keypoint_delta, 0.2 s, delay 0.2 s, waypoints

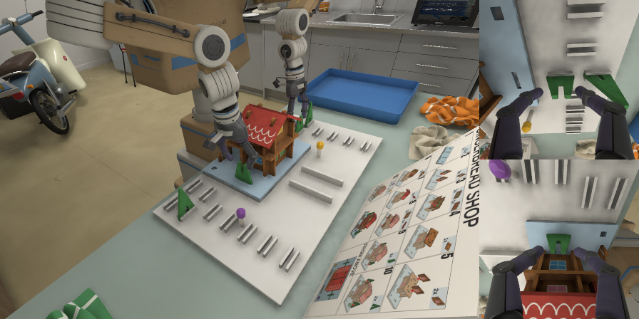R -29 419 539, 11 98 15, -78 0 62, 49, tips 0 -33 146, 0 32 146. L 179 451 802, 14 99 -10, 62 0 79, 52, tips 0 34 146, 0 -34 146. Base. Camera 528, -4 61 79, 100 7 0

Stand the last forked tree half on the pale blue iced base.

R451480470487500508509500492t500507500i500491500 L500500500503500502497500495t500500500i500500500 B500500500
